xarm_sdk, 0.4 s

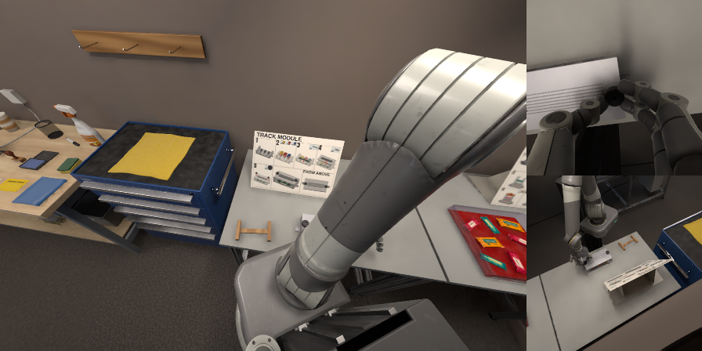R 143 -310 83, -1 1 -100, -65 -76 0, 16, tips 0 -21 175, 30 13 175, 0 18 177, -30 99 175. Base. Camera 11 132 787, 59 -21 -78, -34 -94 0
arm.set_servo_cartesian([142.9, -309.6, 83.2, -179.9, 0.6, -40.8])
arm.set_gripper_position(88)
arm.move_thumb(0.0, -20.8, 174.7)
arm.move_index(30.3, 13.4, 175.1)
arm.move_middle(0.0, 18.2, 177.0)
arm.move_ring(-30.3, 99.5, 174.9)
base.move(0.0, 0.0, 0.0)

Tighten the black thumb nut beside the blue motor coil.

arm.set_servo_cartesian([150.5, -308.7, 84.1, -180.1, 0.3, -85.9])
arm.set_gripper_position(4)
arm.move_thumb(0.0, -1.9, 166.7)
arm.move_index(30.3, 4.5, 171.6)
arm.move_middle(0.0, 2.5, 171.0)
arm.move_ring(-30.3, 99.3, 175.0)
